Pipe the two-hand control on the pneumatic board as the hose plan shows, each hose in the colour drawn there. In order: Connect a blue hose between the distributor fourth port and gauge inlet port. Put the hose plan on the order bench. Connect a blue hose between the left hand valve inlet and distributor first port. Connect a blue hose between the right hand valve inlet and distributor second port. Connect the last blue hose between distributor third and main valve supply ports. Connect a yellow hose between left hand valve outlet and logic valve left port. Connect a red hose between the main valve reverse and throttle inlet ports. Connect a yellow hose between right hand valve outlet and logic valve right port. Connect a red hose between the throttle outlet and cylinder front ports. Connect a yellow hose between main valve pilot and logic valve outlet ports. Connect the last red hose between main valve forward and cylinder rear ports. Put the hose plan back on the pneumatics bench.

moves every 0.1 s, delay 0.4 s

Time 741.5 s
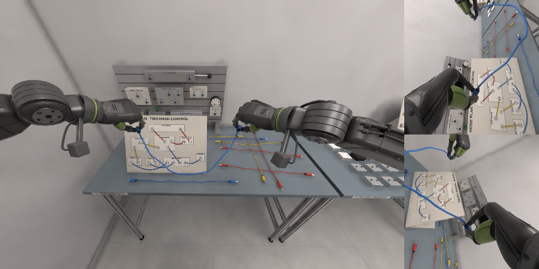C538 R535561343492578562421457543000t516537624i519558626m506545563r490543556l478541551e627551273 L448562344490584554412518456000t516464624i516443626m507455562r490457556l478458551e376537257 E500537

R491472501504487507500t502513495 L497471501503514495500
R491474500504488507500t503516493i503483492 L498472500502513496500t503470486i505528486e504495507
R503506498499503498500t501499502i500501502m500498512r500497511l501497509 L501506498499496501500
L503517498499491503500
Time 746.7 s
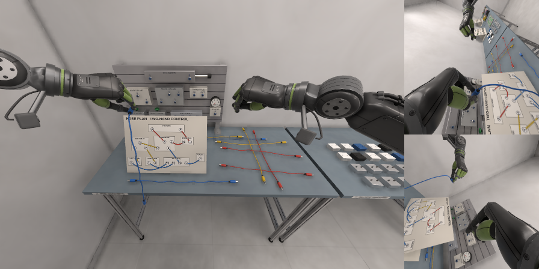C538 R529546344464570561419443517000t509553619i519537619m506546562r490543556l478542551e627549273 L447546345514581558405528484000t515464624i516442626m507455562r490457555l478458551e376538257 E500537

hold
hold
hold
hold
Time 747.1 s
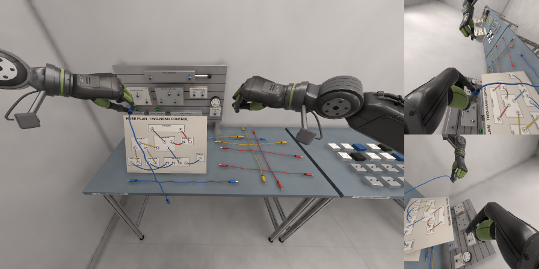C538 R529546344464570561419443517000t509553619i519537619m506546562r490543556l478542551e627549273 L447546345514581558405528484000t515464624i516442626m507455562r490457555l478458551e376538257 E500537

hold
hold
hold
hold
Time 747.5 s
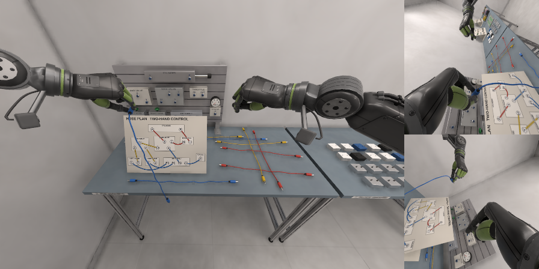C538 R529546344464570561419443517000t509553619i519537619m506546562r490543556l478542551e627549273 L447546345514581558405528484000t515464624i516442626m507455562r490457555l478458551e376538257 E500537

hold
Lt503484494
hold
hold
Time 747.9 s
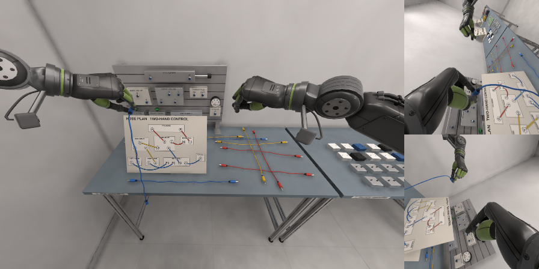C538 R529546344464570561419443517000t509553619i519537619m506546562r490543556l478542551e627549273 L447546345514581558405528484000t515464624i516442626m507455562r490457555l478458551e376538257 E500537

hold
hold
hold
hold
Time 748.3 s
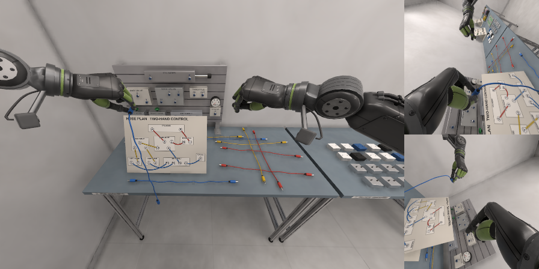C538 R529546344464570561419443517000t509553619i519537619m506546562r490543556l478542551e627549273 L447546345514581558405528484000t515464624i516442626m507455562r490457555l478458551e376538257 E500537

hold
hold
R503503498499503499500 L500495499
R505507498498505498500t509516492i503488493m500500499l500500499 L500492499t502487496i502512496
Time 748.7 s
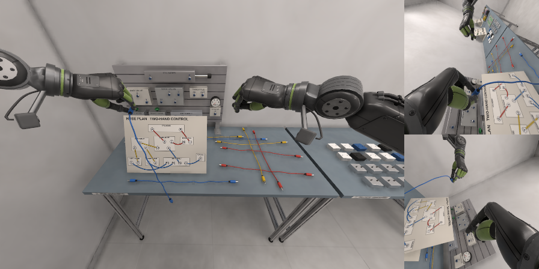C538 R529546344464570561419443517000t509553619i519537619m506546562r490543556l478542551e627549273 L447546345514581558405528484000t516464624i516442626m507455562r490457555l478458551e376538257 E500537

R507510498498508496500t508509496i501495497m500499501r500499501l500499501 L501488498t502489496i502511496
R509513498498511495500t507494502i499510503m500499504r500498506l501498503 L501486498t501490497i501509497
R511517497497512495500t506484505i497519505m500498510l501497508 L501483499
R512518497496513494500t506483505i497520506m500499506r500498508 L501483499t501491497i501508497
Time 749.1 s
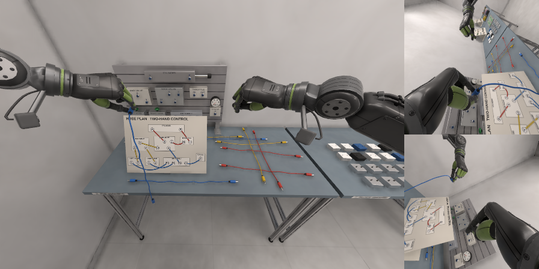C538 R529546344464570561419443517000t509553619i519537619m506546562r490543556l478542551e627549272 L447546345514581558405528484000t516464624i516442626m507455562r490457555l478458551e376538257 E500537

R512518498496514494500t505483505i497520506 L501482499i501507498r500500501
R512518498497514494500t505482505i496520506m500500504 L501483499m500500501
R512518498497513494500t506487503r500500502l500500501 L500482499t501492498l500501501
R512518498496513493500t503493501i499507501 L500482498t501493498
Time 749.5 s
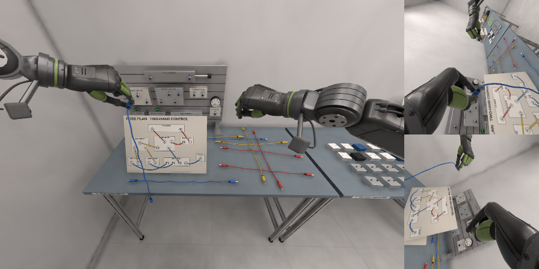C538 R534552344479575563420450532000t509551619i519540620m506544566r490541560l479540554e628549271 L447540345514581557405528484001t516464624i516442626m507455562r490457555l478458551e377536258 E500537

R512518498496514493500 L500482499m500500501r500501501
R512518497497514494500t501496500i500504499 L500482499
R512518498497514494500 L500482499m500500501
R511518498496513493500t500496500i499504500 L501482498m500500501
